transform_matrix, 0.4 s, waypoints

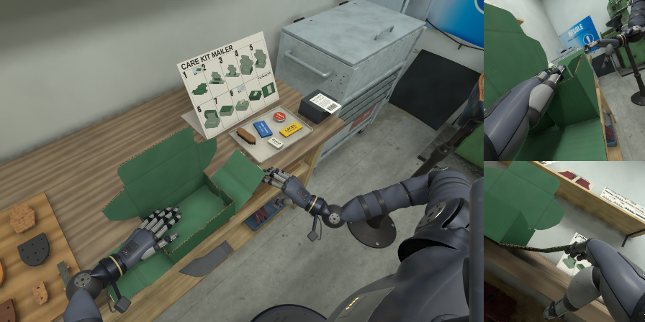R 467 -236 842, 81 24 -53, 52 10 85, 96, tips 15 -12 123, 21 105 124, 4 107 125, -13 107 122, -28 105 102. L 541 114 833, -5 -61 -79, -22 78 -59, 30, tips 58 -103 74, 27 -143 97, 4 -153 102, -17 -145 98, -40 -122 86. Base. Camera 205 178 1578, 44 -46 -78, -69 -72 4
right matrix: -0.261 0.521 0.812 0.467 0.964 0.103 0.244 -0.236 0.043 0.847 -0.530 0.842; gripper: 0.096; thumb: 0.015 -0.012 0.123; index: 0.021 0.105 0.124; middle: 0.004 0.107 0.125; ring: -0.013 0.107 0.122; little: -0.028 0.105 0.102
left matrix: -0.974 -0.222 -0.051 0.541 -0.146 0.779 -0.609 0.114 0.175 -0.586 -0.791 0.833; gripper: 0.030; thumb: 0.058 -0.103 0.074; index: 0.027 -0.143 0.097; middle: 0.004 -0.153 0.102; ring: -0.017 -0.145 0.098; little: -0.040 -0.122 0.086
base: 0.000 0.000 0.000

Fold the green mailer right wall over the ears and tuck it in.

right matrix: -0.333 0.548 0.768 0.471 0.937 0.098 0.336 -0.185 0.109 0.831 -0.546 0.889; index: 0.021 0.106 0.124; little: -0.028 0.104 0.103
left matrix: -0.963 -0.250 -0.096 0.541 -0.142 0.780 -0.610 0.113 0.228 -0.574 -0.787 0.813; thumb: 0.054 -0.103 0.076; little: -0.041 -0.120 0.089
